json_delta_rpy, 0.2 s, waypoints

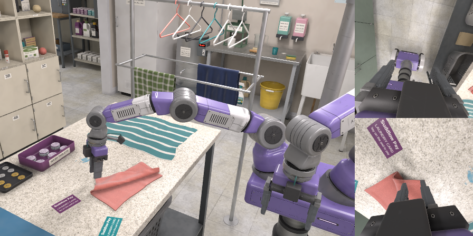R 343 -712 57, 10 -5 -99, -50 -86 -1, 33. L 428 -38 231, 0 0 -100, 0 -100 0, 94. Camera 1076 -40 756, -82 -39 -43, -45 89 5

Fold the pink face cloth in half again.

{"right": {"position": {"x": 0.0, "y": -2.2, "z": -21.0}, "rotation": {"roll": -0.2, "pitch": -0.2, "yaw": -0.2}}, "left": {"position": {"x": -0.1, "y": 0.0, "z": 0.1}}}
